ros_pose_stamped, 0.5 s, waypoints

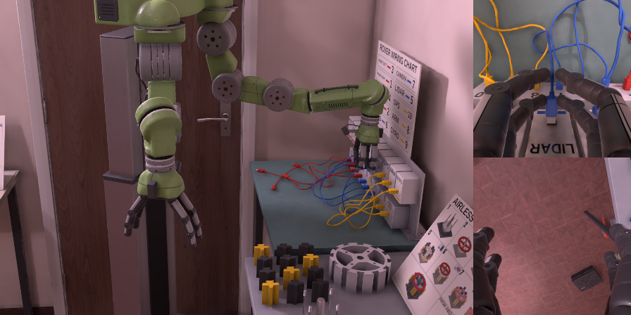R 297 -618 297, 0 0 -100, 100 7 0, 126, tips 18 -74 147, 18 74 147, -18 74 147, -18 -74 147. L 582 273 158, -5 -1 -100, -43 90 1, 4, tips 19 10 146, 18 -10 147, -18 -13 147, -18 13 147. Base. Camera 847 -1629 918, -33 87 -37, 93 36 1
right_pose: {position: {x: 0.2969, y: -0.6176, z: 0.2969}, orientation: {x: -0.682, y: -0.732, z: 0.000, w: 0.001}}
right_gripper: {position: 0.1261}
right_thumb: {thumb_x: 0.0184, thumb_y: -0.0738, thumb_z: 0.1467}
right_index: {index_x: 0.0184, index_y: 0.0737, index_z: 0.1467}
right_middle: {middle_x: -0.0184, middle_y: 0.0737, middle_z: 0.1467}
right_ring: {ring_x: -0.0184, ring_y: -0.0737, ring_z: 0.1467}
left_pose: {position: {x: 0.5823, y: 0.2728, z: 0.1584}, orientation: {x: 0.221, y: -0.975, z: 0.000, w: 0.027}}
left_gripper: {position: 0.0040}
left_thumb: {thumb_x: 0.0186, thumb_y: 0.0102, thumb_z: 0.1463}
left_index: {index_x: 0.0184, index_y: -0.0098, index_z: 0.1466}
left_middle: {middle_x: -0.0184, middle_y: -0.0126, middle_z: 0.1469}
left_ring: {ring_x: -0.0184, ring_y: 0.0126, ring_z: 0.1469}
base: {forward: 0.0000, left: 0.0000, turn_left: 0.000}

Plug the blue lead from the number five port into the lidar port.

right_pose: {position: {x: 0.2965, y: -0.6177, z: 0.2969}, orientation: {x: -0.682, y: -0.732, z: 0.000, w: 0.001}}
left_pose: {position: {x: 0.5855, y: 0.2747, z: 0.1582}, orientation: {x: 0.221, y: -0.975, z: 0.000, w: 0.027}}
left_gripper: {position: 0.0044}
left_thumb: {thumb_x: 0.0186, thumb_y: 0.0104, thumb_z: 0.1463}
left_index: {index_x: 0.0184, index_y: -0.0100, index_z: 0.1467}
left_middle: {middle_x: -0.0184, middle_y: 0.0233, middle_z: 0.1242}
left_ring: {ring_x: -0.0184, ring_y: -0.0232, ring_z: 0.1242}
base: {forward: -0.0001, left: 0.0000, turn_left: 0.000}
